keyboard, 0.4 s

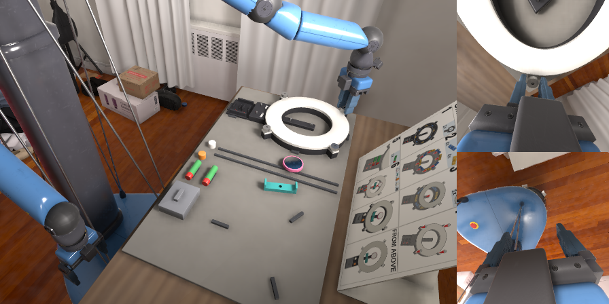R -370 839 416, 0 100 0, -47 0 -88, 94. L 399 577 839, 0 100 0, -35 0 94, 28. Base. Camera 1393, 2 69 73, 100 -3 0

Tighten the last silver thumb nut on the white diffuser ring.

L> q46 z5
